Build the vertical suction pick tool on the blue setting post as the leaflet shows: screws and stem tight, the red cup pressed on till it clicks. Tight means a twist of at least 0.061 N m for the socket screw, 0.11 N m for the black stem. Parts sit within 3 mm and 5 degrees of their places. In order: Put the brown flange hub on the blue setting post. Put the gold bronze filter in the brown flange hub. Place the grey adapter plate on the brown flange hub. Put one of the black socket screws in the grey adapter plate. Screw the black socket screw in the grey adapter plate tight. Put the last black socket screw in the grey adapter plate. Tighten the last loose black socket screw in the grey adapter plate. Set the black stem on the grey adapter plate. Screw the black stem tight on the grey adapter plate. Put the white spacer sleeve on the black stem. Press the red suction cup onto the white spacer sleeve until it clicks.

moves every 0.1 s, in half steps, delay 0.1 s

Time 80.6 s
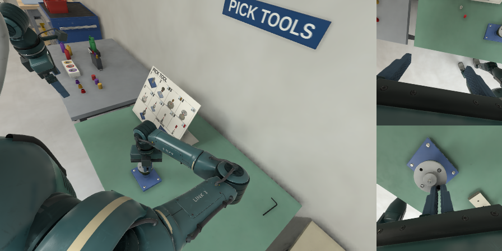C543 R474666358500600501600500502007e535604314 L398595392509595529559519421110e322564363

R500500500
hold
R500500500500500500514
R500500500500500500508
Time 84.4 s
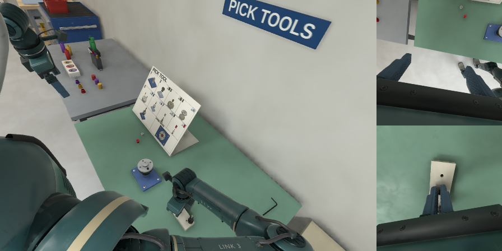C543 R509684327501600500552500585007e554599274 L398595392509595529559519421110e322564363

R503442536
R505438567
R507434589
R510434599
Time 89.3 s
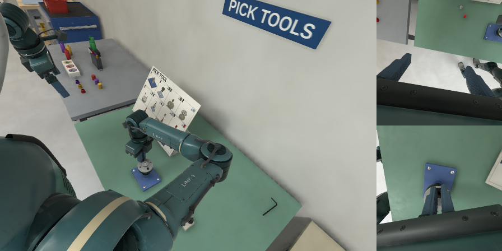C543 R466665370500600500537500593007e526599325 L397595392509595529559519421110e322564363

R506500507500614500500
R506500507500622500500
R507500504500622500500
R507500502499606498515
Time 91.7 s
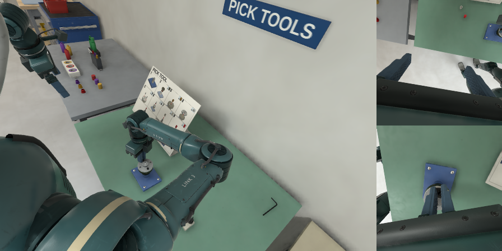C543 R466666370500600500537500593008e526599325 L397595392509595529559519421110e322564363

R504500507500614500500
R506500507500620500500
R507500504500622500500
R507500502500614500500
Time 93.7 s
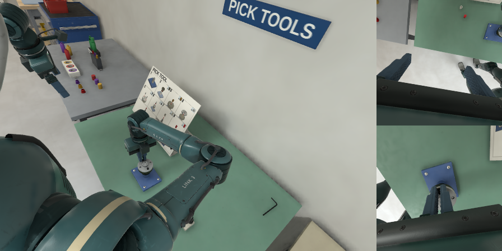C543 R467666371500600500592500538007e525602324 L398595392509595529559519421110e322564363

R502500501500522500507
R496500499500432500500
R493500498502388499500
R493500496502378499500
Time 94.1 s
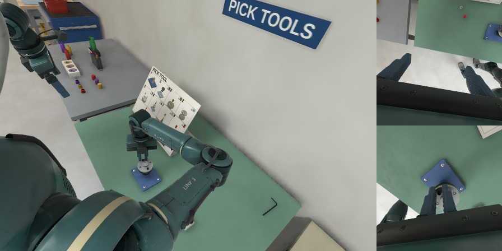C543 R467666371500600500595500531014e525602324 L398595392509595529559519421110e322564363

R495500495500376500500
R497500495500396500486
R499500498500478500500
R503500505500568500500
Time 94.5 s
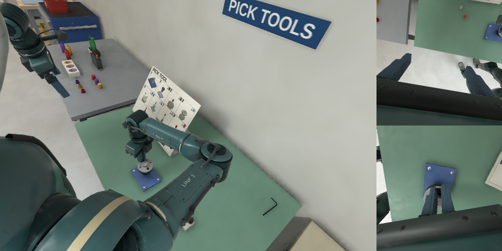C543 R466666370500600501537499593008e525599325 L397595392509595529559519421110e322564363

R506500507498614501500
R507500504500622500500
R507500504500622500500e503508495
R507500502500606500514
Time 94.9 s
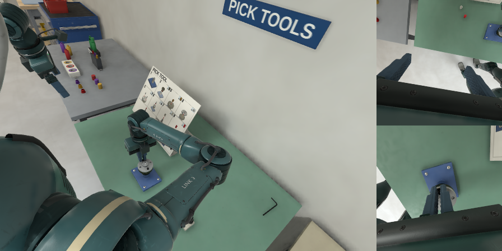C543 R467666371500600500592500538007e526602324 L397595392509595529559519421110e322564363

R502500501500522500507
R498500499502432499500
R493500498500386500500
R493500496500378500500
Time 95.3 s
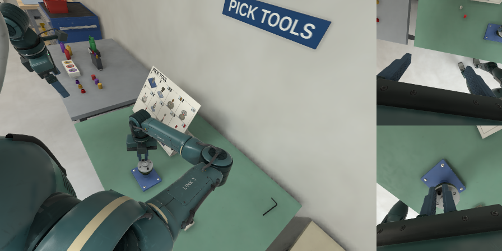C543 R467666371500600501592500540014e526600324 L398595392509595529559519421110e322564363

R495500495500378500500
R497500495500392500486
R499500498500474500500
R503500505500568500500
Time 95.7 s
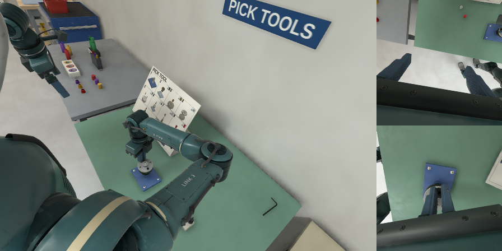C543 R466666370500600500540500592008e525598325 L398595392509595529559519421110e322564363

R504500507500614500500
R506500507500622500500
R507500504500620500500
R507500502500606500514
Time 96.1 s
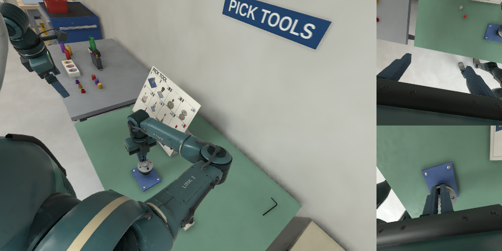C543 R467666371500600500592500539007e526602324 L398595392509595529559519421110e322564363

R502500501502524499507
R496502501502432499500
R493502498500386500500
R493500496500378500500
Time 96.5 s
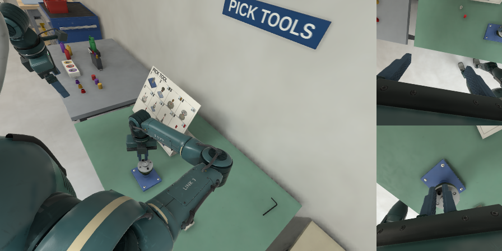C543 R467666371500600501591500541014e525601324 L398595392509595529559519421110e322564363

R494500493500378500500
R497500495500396500486
R500498500500478500500e502490501
R503498505500568500500
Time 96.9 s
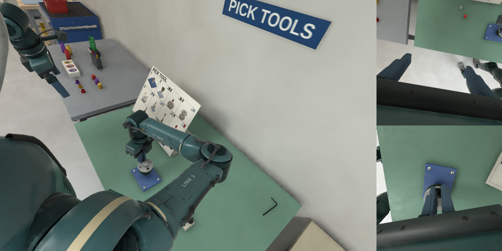C543 R466666370500600500537500593008e525599325 L397595392509595529559519421110e322564363

R506498507500614500500
R505498505500622500500
R507498504500622500500
R507500502500614500500
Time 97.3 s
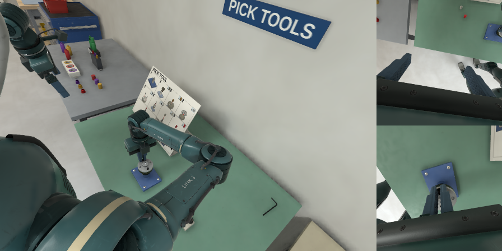C543 R467666371500600500592500539007e526602324 L398595392509595529559519421110e322564363

R505500503499574498500
hold
hold
hold
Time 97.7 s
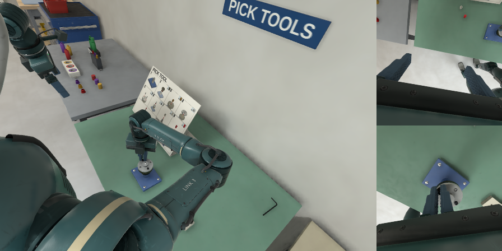C543 R467666371500600500600500496007e526603324 L397595392509595529559519421110e322564363

R498498501502450499514
R496498499502400499507
R493500498500378500500
R493502496500378500500
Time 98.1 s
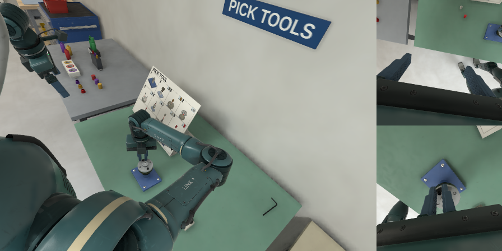C543 R467666371500600501592500540014e525601324 L398595392509595529559519421110e322564363

R495500495500376500500
R497498495500392500486
R499500498500478500500
R503502505500568500500
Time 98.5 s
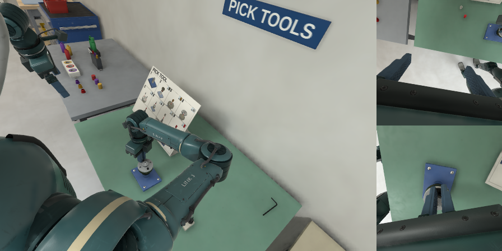C543 R466666370501600500537500593008e525599325 L397595392509595529559519421110e322564363

R506502507500614500500
R507500504500622500500
R507500504500622500500
R507500502500604500514
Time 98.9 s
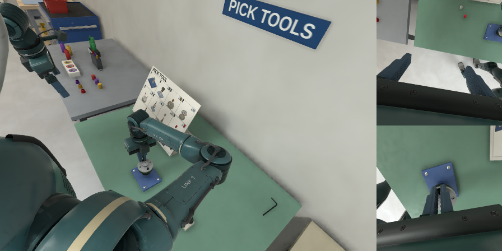C543 R467666371500600500592500539007e526602324 L397595392509595529559519421110e322564363

R502500501500524500507
R498502499500432500500e498484507
R493502498502388499500
R493500496502378499500
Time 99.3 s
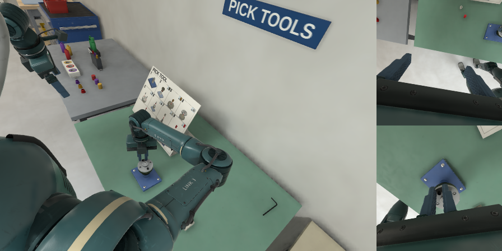C543 R467666371500600500591500541014e526600324 L398595392509595529559519421110e322564363

R494500493500378500500
R497498495500394500486
R498500501500480500500
R502500506500568500500
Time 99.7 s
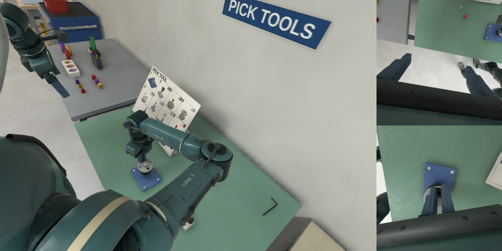C543 R466666370500600501537499593008e525598325 L398595392509595529559519421110e322564363

R504500507500612500500
R506500507500622500500
R507500504500622500500
R507500504500606500514
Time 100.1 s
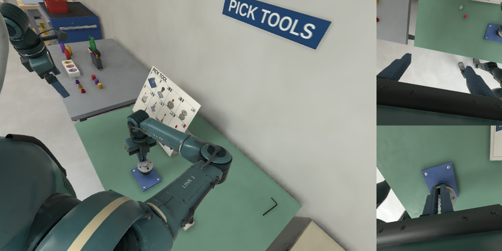C543 R467666371500600500592500539007e525602324 L398595392509595529559519421110e322564363

R502500501502522499507
R496500501502434499500
R493500498500388500500
R495500495500380500500
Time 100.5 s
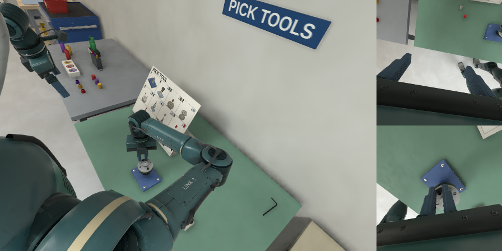C543 R467666371500600501595500531014e525602324 L398595392509595529559519421110e322564363

R494500493500376500500
R497500495500392500486
R500500500500476500500
R503500505500568500500e500500500
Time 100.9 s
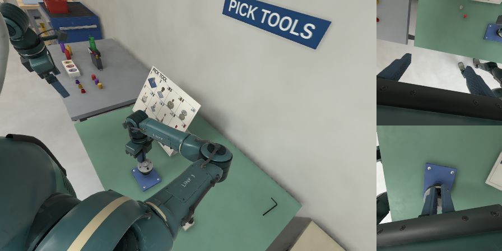C543 R466666370501600501537499593008e525599325 L397595392509595529559519421110e322564363

R506500507500614500500
R505500505500622500500
R507500504500622500500
R507500502500606500514
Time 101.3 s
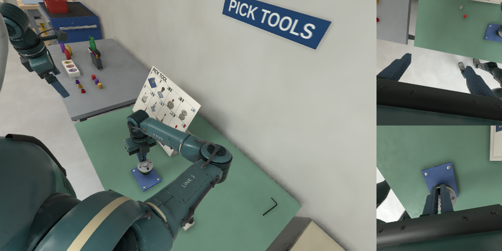C543 R467666371500600500592500538007e525601324 L398595392509595529559519421110e322564363

R502500501500522500507
R496500499500434500500
R493500498500386500500
R493500496500378500500
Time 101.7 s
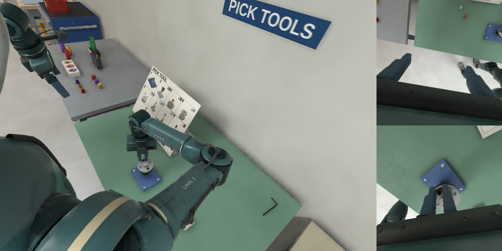C543 R467666371500600500591500541014e525600325 L398595392509595529559519421110e322564363

R495500495501378502500
R497500495501392502486
R499500498500476500500
R503500505500568500500
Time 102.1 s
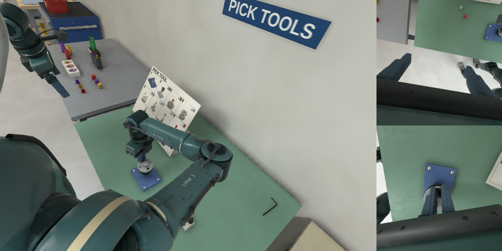C543 R466666370500600500537500593008e525598325 L397595392509595529559519421110e322564363

R506500507500614500500
R505500505500620500500
R507500504499622498500
R507500502499616498500
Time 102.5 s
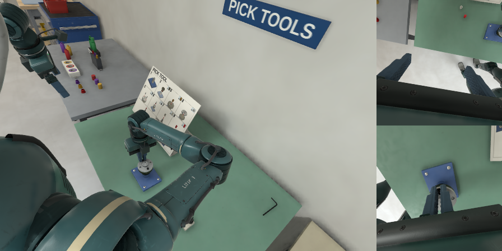C543 R466666371500600500587500549007e526601324 L397595392509595529559519421110e322564363

R505500503500572500500
R502500501500526500500
hold
hold
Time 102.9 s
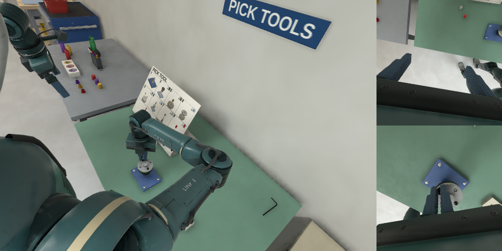C543 R467666371500600500600500496007e526603323 L398595392509595529559519421110e322564363

R498500501502450499514
R496500499502400499507
R493500498500380500500
R493500496500376500500
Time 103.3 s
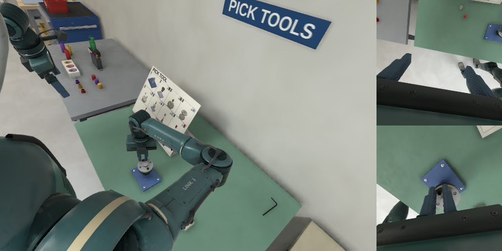C543 R467666371500600501592500540014e525601324 L398595392509595529559519421110e322564363

R495500495500376500500e500478506
R497500495500392500486
R499500498500478500500
R503500505500566500500
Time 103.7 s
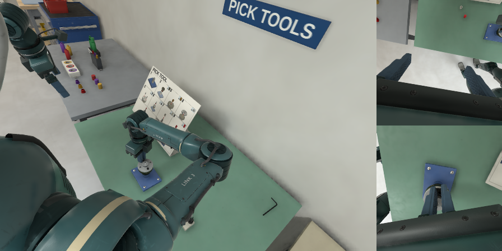C543 R466666370500600500537500593008e525598325 L397595392509595529559519421110e322564363

R506500507500614500500
R505500505500622500500
R507500504500624500500
R507500502500606500514
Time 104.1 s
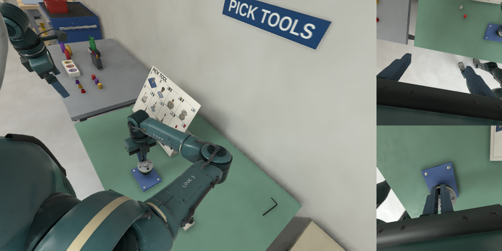C543 R467666371500600500592500538007e526601324 L397595392509595529559519421110e322564363

R502500501500522500507
R496500499500434500500
R493500498500386500500
R493500496500376500500
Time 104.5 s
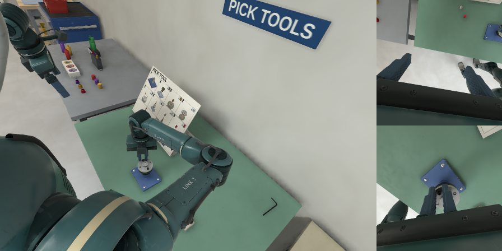C543 R467666371500600500595500530014e525601324 L398595392509595529559519421110e322564363

R495500495500380500500
R497500495501396502486
R499500498501476502500
R503500505500568500500
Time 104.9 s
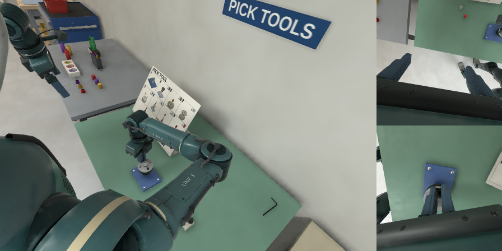C543 R466666370500600500540500592008e525599325 L397595392509595529559519421110e322564363

R506500507500614500500
R505500505500622500500
R507500504499622498500e503508495
R507500502499604498515
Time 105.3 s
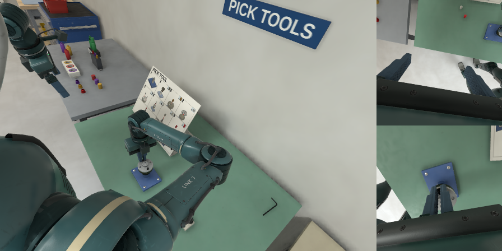C543 R467666371500600500593500538007e526601324 L398595392509595529559519421110e322564363

R502500501500520500507
R498500501500432500500
R493500498502388499500
R493500496502378499500
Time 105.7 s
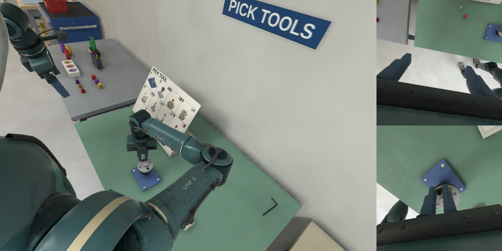C543 R467666371500600500591500541014e525600324 L398595392509595529559519421110e322564363

R494500493500378500500
R497500495500392500486
R499500498500478500500
R503500505500568500500
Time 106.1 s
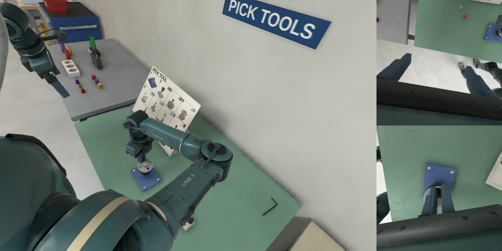C543 R466666370500600500536499593008e525598325 L398595392509595529559519421110e322564363

R506500507500614500500
R505500505500620500500
R507500504500624500500
R507500502500606500514
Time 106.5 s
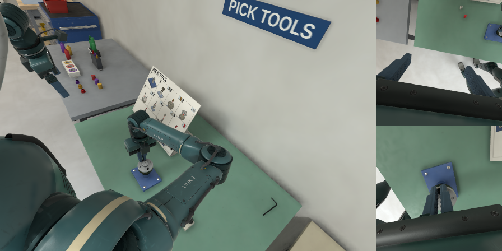C543 R466666371500600500587500549007e525601324 L397595392509595529559519421110e322564363

R502500501500522500507
R496500501500434500500
R493500498500386500500e498478509
R493500496500378500500
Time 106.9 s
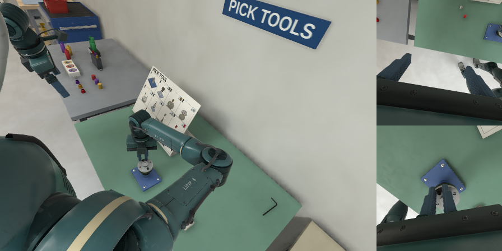C543 R467666371500600500595500530014e525602324 L398595392509595529559519421110e322564363

R494500493500376500500
R497500495500394500486
R499500498501478502500
R503500505500566500500
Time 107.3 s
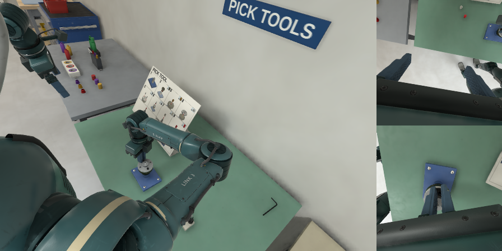C543 R466666370500600500537500593008e525598325 L397595392509595529559519421110e322564363

R504500507500614500500
R506500507500622500500
R507500504500622500500
R507500502500614500500
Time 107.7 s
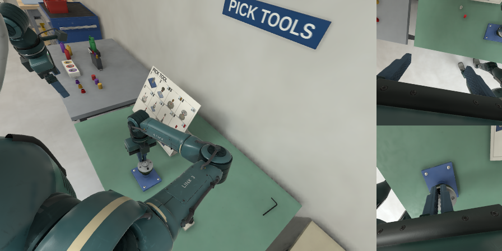C543 R467666371500600500593500538007e526601324 L398595392509595529559519421110e322564363

R505500503500572500500
hold
R501500502502504499500
hold
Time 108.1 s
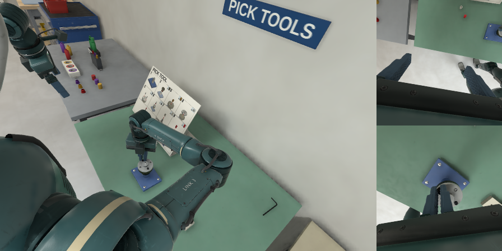C543 R467666371500600500600500496007e526603323 L397595392509595529559519421110e322564363

hold
R498500501500450500514
R496500501500400500507
R496500499500378500500
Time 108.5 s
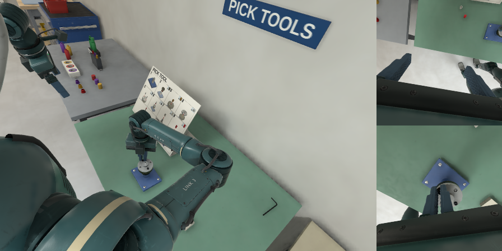C543 R467666371500600500598500519011e526601324 L398595392509595529559519421110e322564363

R493500496500376500500
R494500493502378499500
R497500495502394499486
R499500498500478500500e501492502
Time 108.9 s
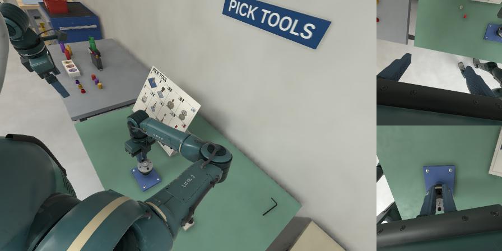C543 R466666370500600501548499588010e525599325 L397595392509595529559519421110e322564363

R503500505498566501500
R504500507498614501500
R505500505500622500500
R507500504502622499500
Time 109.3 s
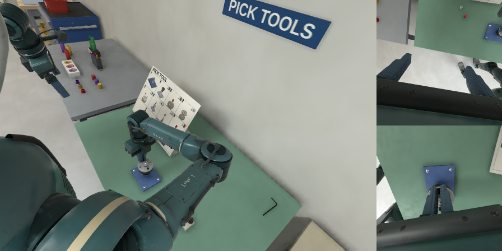C543 R466666371500600500582500557007e525600325 L397595392509595529559519421110e322564363

R507500502502604499514
R502500501500522500507
R496502499500432500500
R493500498500386500500
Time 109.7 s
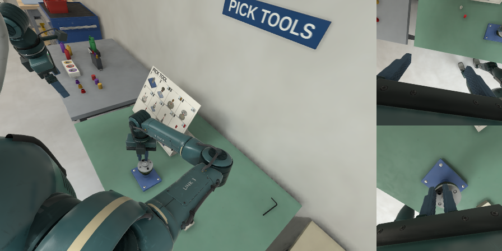C543 R467666371500600500598500520014e526601324 L398595392509595529559519421110e322564363

R493500496500378500500
R495500495500378500500
R497500495500394500486
R499500498500476500500
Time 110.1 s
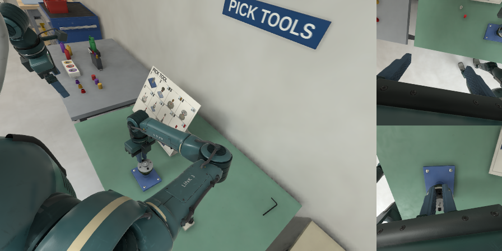C543 R466666370500600500547500588010e525598325 L398595392509595529559519421110e322564363

R503500505500568500500
R506500507500614500500
R506500507500622500500
R507500504500624500500
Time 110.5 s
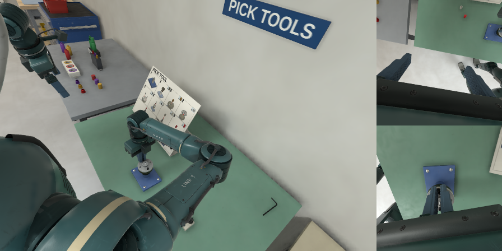C543 R466666370500600500581500559007e525601324 L397595392509595529559519421110e322564363

R507500502502608499514e503508495
R502500501502522499507
R496500499500432500500
R493500498500386500500
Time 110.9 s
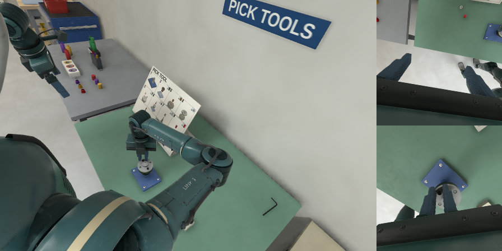C543 R467666371500600501599500512016e526602324 L398595392509595529559519421110e322564363

R493500496500378500500
R495500495500378500500
R497500495500396500486
R499500498500478500500
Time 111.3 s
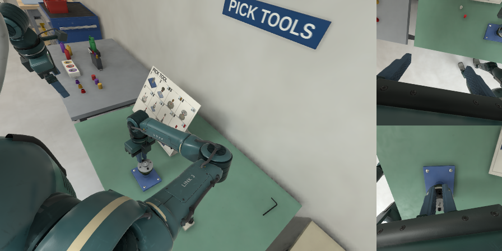C543 R466666370500600500547500588010e525598325 L398595392509595529559519421110e322564363

R503500505500566500500
R506500507500612500500
R506500507500624500500
R507500504500624500500
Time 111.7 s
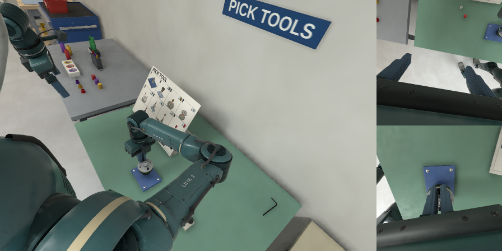C543 R466666371500600500582500558007e525601324 L397595392509595529559519421110e322564363

R507500502500604500515
R502500501500520500507
R498500501500432500500e500482506
R493500498502388499500
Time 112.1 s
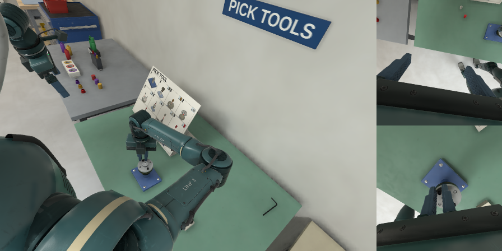C543 R467666371500600500599500512016e526602324 L398595392509595529559519421110e322564363

R493500496502380499500
R494500493500378500500
R497500495500394500486
R499500498500476500500
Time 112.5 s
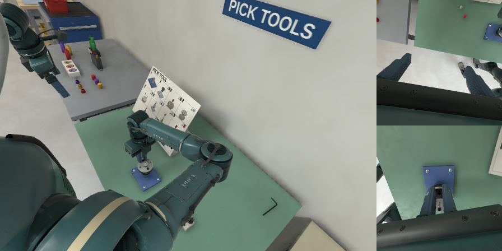C543 R466666370500600500547499588010e525598325 L398595392509595529559519421110e322564363

R503500505500568500500
R504500507500614500500
R506500507500622500500
R507500504500622500500
